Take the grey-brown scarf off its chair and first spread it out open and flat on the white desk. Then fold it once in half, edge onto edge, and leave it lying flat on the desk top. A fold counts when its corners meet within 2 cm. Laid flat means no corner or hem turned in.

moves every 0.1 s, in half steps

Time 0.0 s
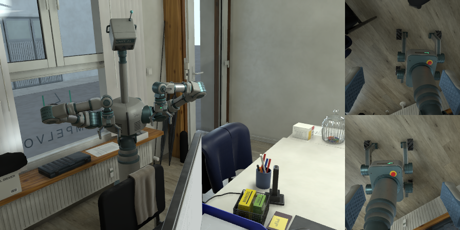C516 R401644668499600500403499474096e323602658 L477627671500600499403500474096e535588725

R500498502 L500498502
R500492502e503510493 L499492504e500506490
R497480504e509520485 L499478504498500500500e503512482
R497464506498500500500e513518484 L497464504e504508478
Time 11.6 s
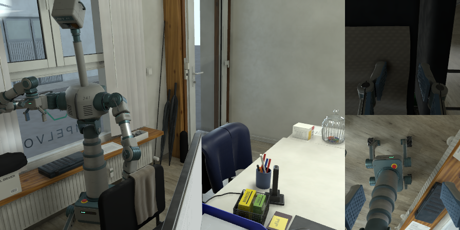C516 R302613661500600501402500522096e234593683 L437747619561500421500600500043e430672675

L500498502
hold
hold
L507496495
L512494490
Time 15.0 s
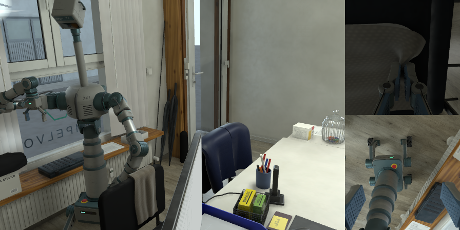C516 R302613661500600501402500522096e234593683 L430737624560514421491599511005e442663669

hold
hold
hold
hold
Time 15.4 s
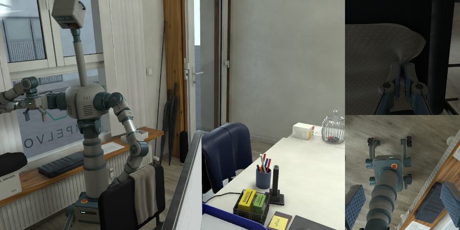C516 R302613661500600501402500522096e234593683 L430737624560514421491599511005e442663669

hold
hold
hold
hold
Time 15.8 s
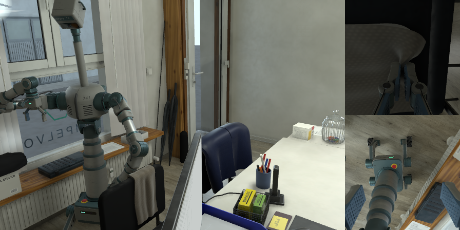C516 R302613661500600501402500522096e234593683 L430737624560514421491599511005e442663669

hold
hold
hold
hold
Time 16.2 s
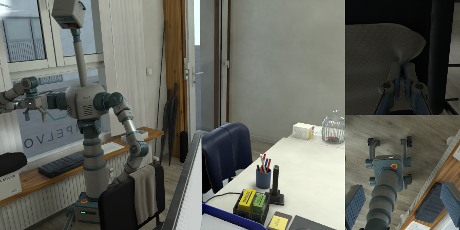C516 R302613661500600501402500522096e234593683 L430737624560514421491599511005e442663669

hold
hold
hold
hold
hold
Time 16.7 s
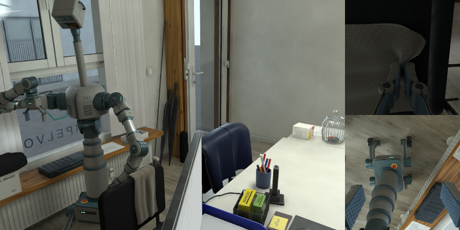C516 R302613661500600501402500522096e234593683 L430737624560514421491599511005e442663669

hold
hold
hold
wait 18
L484470507513500508500
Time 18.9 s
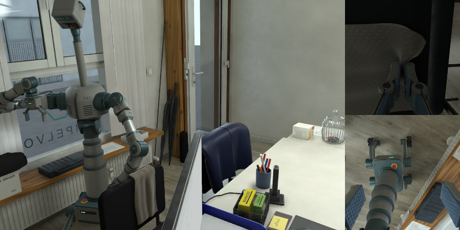C516 R302613661500600501402500522096e234593683 L430736624560515421491599512005e442663669

L469442514527500519500
L464430518530498522500
L464430516528498524500e548440481
L471428511528498526500e546440484
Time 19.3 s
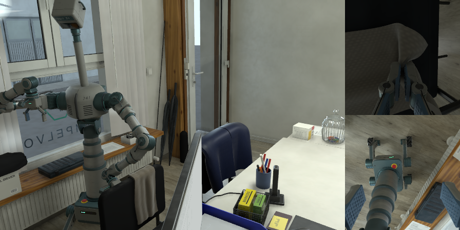C516 R302613661500600501402500522096e234593683 L422722627555542428473591533005e453651665

L477426504525496527500e549438491
L484426497521494530500
L489424492516492532500
L494426489516490532500
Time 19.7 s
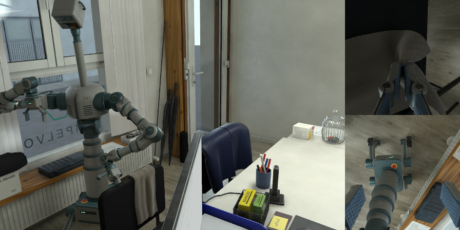C516 R302613661500600501402500522096e234593683 L419706626546564439453576544005e465637665

L497426485516490532500
L497424485516490532500
L497424485516490532500
L495426485516488534500
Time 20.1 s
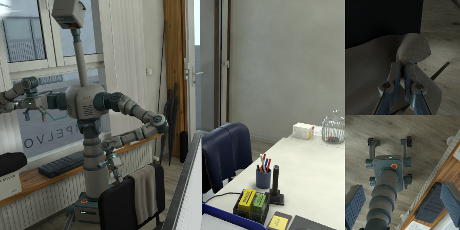C516 R302613661500600501402499522096e234593683 L418691623532581451433556549005e474624669

L495426485516488534500
L497424485514488533500
L499420486514488531500
L499416486514488531500
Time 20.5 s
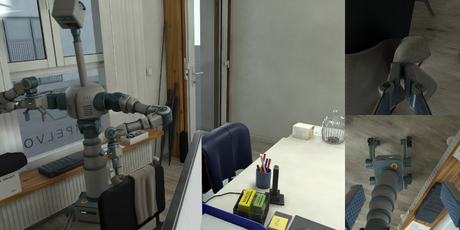C516 R302613661500600501402499522096e234593683 L418674620515592463418532547005e481613675

L501410486512484533500
L507402485511480530500
L511398486511478529500
L515394487509476526500
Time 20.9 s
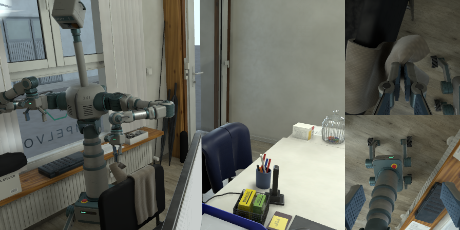C516 R302613661500600501402499522096e234593683 L420653617498596471407508536004e485606680

L515392485506474523500
L517394485504474521500
L519392487506474522500e502478498
L519392487506474522500
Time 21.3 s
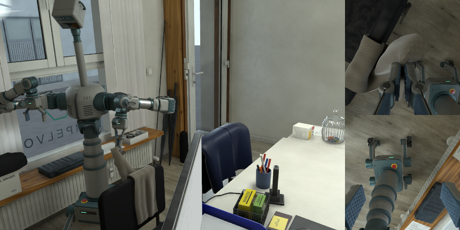C516 R302613661500600501402499522096e234593683 L424630613486595473402491517004e486601683

L519392487504472521500
L516394489502472523500
L516392491500472522500
L518394493498472522500
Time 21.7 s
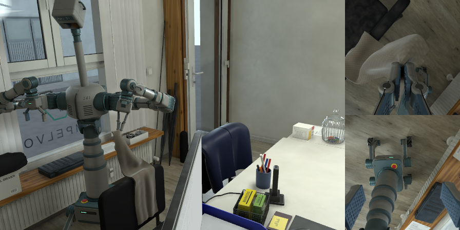C516 R302613661500600501402499522096e234593683 L428607611476592471404473496004e485598681

L517396495494470523500
L515398497492470523500
L514400499492472523500
L514404501490472522500e493480493
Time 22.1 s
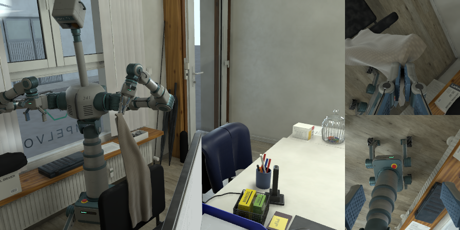C516 R302613661500600501402499522096e234593683 L432585610467585460413456478004e484595679

L514404501490470522500e495480495
L514404501488470522500
L514404501488472520500
L514404501490472521500
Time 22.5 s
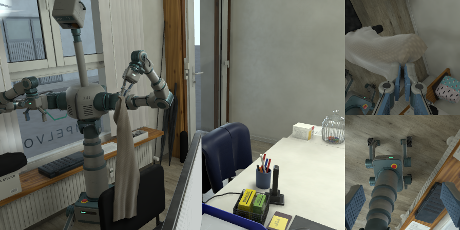C516 R302613661500600501402499522096e234593683 L436565610464576446428441465004e482590677

L514404503490472522500
L514406503488472522500
L516404503488470522500
L516404503488470522500
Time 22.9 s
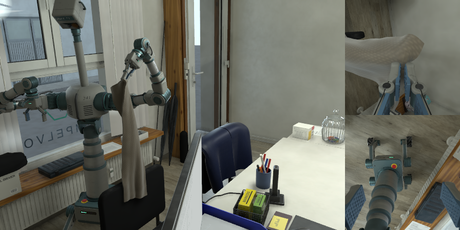C516 R302613661500600501402499522096e234593683 L440545610465565433448427456004e478583673

L514410503488472520500e482464488
L508444501492482511500
L502478502497494504500
hold
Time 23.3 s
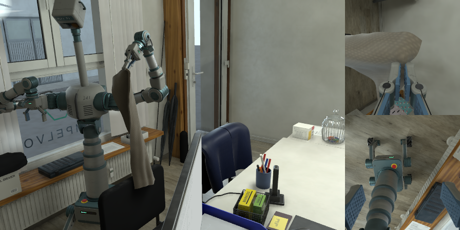C516 R302613661500600501402499522096e234593683 L441535610467560427458421454004e475578671

L498498502498500500500
hold
hold
hold
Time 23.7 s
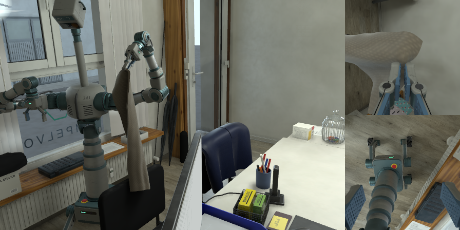C516 R302613661500600501402499522096e234593683 L441535610467559426458421455004e476578671

hold
L497496504
L495496505
hold
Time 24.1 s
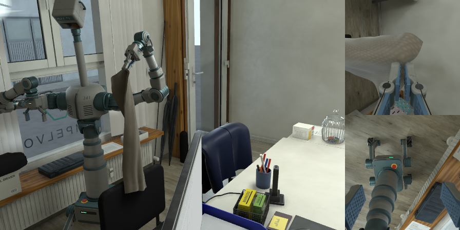C516 R302613661500600501402499522096e234593683 L441535610467559426458421455004e476578671

hold
hold
R499492504 L499490504
R499480504e502486500 L499478506e490490486
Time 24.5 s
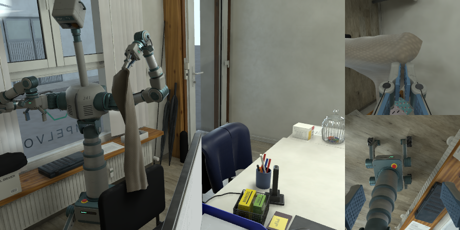C516 R302612661500600501402499522096e234593683 L441534610467559426458421455004e475578671

R497466504e503470505 L499464508e485478481
R497454504498500500500e503460505 L497450507e482466478
R499446506e506454503 L499442506e478458477
R499446504e506452503 L497446504e483456484
